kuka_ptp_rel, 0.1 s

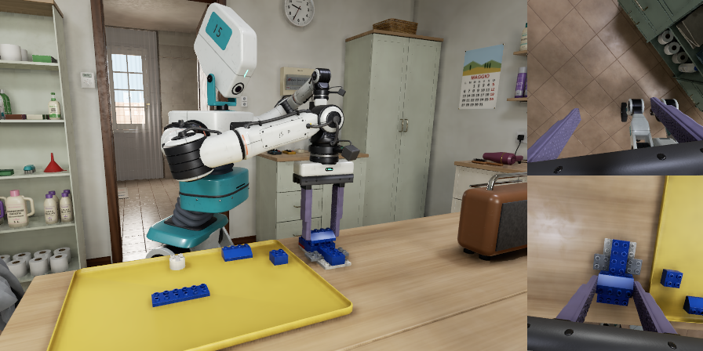R joints 85 58 -71 96 89 -105 90, 474 -332 52, 0 0 -100, -79 -61 0, 62. L joints 132 61 -97 106 -61 111 -121, 368 301 217, 0 -1 -100, 15 -99 1, 128. Torso joints 281. Base. Camera 570 -1047 315, -31 93 -18, 95 31 1

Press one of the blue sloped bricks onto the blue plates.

R: PTP_REL {A1 -0.06, A2 0.02, A3 -0.01, A4 0.02, A5 -0.03, A6 0.06, A7 0.00}
R: GRIP(52.5)
